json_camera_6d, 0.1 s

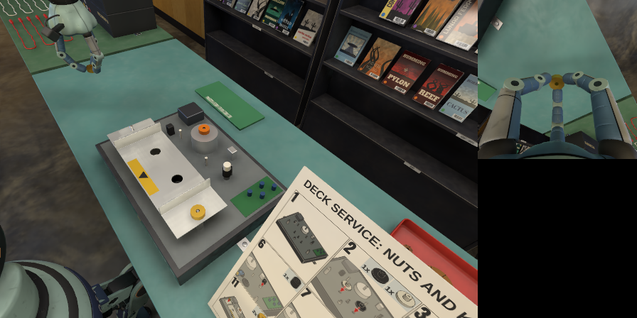R -381 -241 652, -7 66 75, -85 -44 31, 21, tips 0 -20 146, 16 9 145, -15 9 145. Base. Camera 1295, 6 -66 -75
{"arm": {"position": [-0.381, -0.241, 0.652], "rotation": [-0.528, 0.614, -0.586, -0.846, -0.435, 0.307], "gripper": 0.021, "thumb": [0.000, -0.020, 0.146], "index": [0.016, 0.009, 0.145], "middle": [-0.015, 0.009, 0.145]}, "base": [0.000, 0.000, 0.000]}

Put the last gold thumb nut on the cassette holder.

{"arm": {"position": [-0.365, -0.225, 0.639], "rotation": [-0.421, 0.659, -0.623, -0.905, -0.356, 0.235], "gripper": 0.006, "thumb": [0.000, -0.017, 0.145], "index": [0.012, 0.007, 0.143], "middle": [-0.011, 0.007, 0.143]}, "base": [0.000, 0.000, 0.000]}
